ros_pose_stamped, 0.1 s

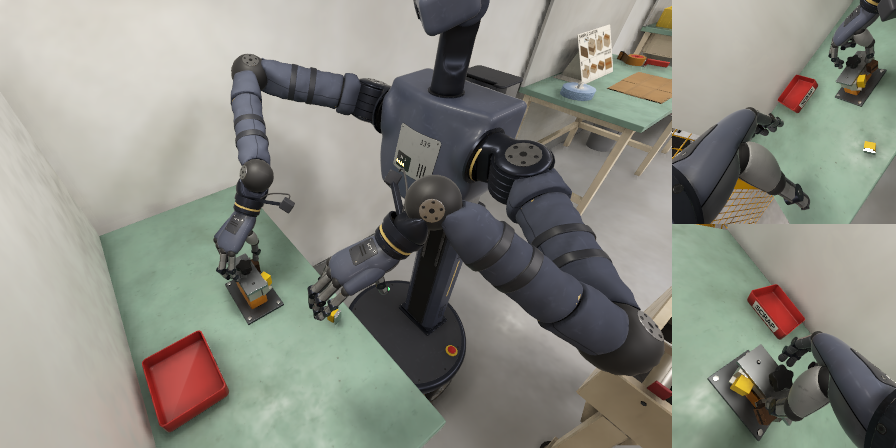R 562 -94 120, 0 0 -100, 94 34 0, 55, tips 15 12 125, 24 82 126, 6 82 126, -10 40 66, -21 39 59. L 473 201 262, 0 0 -100, -91 42 0, 96, tips 15 12 123, 21 -106 124, 4 -106 125, -13 -107 122, -28 -104 102. Base. Camera 688 466 737, -43 -60 -68, -81 59 -1
right_pose: {position: {x: 0.5621, y: -0.0937, z: 0.1201}, orientation: {x: -0.576, y: -0.817, z: 0.000, w: 0.001}}
right_gripper: {position: 0.0548}
right_thumb: {thumb_x: 0.0151, thumb_y: 0.0120, thumb_z: 0.1245}
right_index: {index_x: 0.0236, index_y: 0.0815, index_z: 0.1257}
right_middle: {middle_x: 0.0063, middle_y: 0.0820, middle_z: 0.1256}
right_ring: {ring_x: -0.0100, ring_y: 0.0401, ring_z: 0.0659}
right_little: {little_x: -0.0210, little_y: 0.0387, little_z: 0.0593}
left_pose: {position: {x: 0.4733, y: 0.2013, z: 0.2623}, orientation: {x: 0.539, y: -0.842, z: 0.002, w: 0.000}}
left_gripper: {position: 0.0960}
left_thumb: {thumb_x: 0.0151, thumb_y: 0.0120, thumb_z: 0.1231}
left_index: {index_x: 0.0211, index_y: -0.1057, index_z: 0.1242}
left_middle: {middle_x: 0.0040, middle_y: -0.1062, middle_z: 0.1253}
left_ring: {ring_x: -0.0125, ring_y: -0.1069, ring_z: 0.1215}
left_little: {little_x: -0.0281, little_y: -0.1044, little_z: 0.1022}
base: {forward: 0.0000, left: 0.0000, turn_left: 0.000}

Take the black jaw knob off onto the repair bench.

right_pose: {position: {x: 0.5626, y: -0.0934, z: 0.1206}, orientation: {x: -0.736, y: -0.677, z: 0.000, w: 0.000}}
right_gripper: {position: 0.0550}
right_thumb: {thumb_x: 0.0150, thumb_y: 0.0120, thumb_z: 0.1245}
right_middle: {middle_x: 0.0056, middle_y: 0.0825, middle_z: 0.1248}
right_ring: {ring_x: -0.0100, ring_y: 0.0402, ring_z: 0.0659}
right_little: {little_x: -0.0208, little_y: 0.0386, little_z: 0.0593}
left_pose: {position: {x: 0.4735, y: 0.2014, z: 0.2620}, orientation: {x: 0.539, y: -0.842, z: 0.002, w: 0.000}}
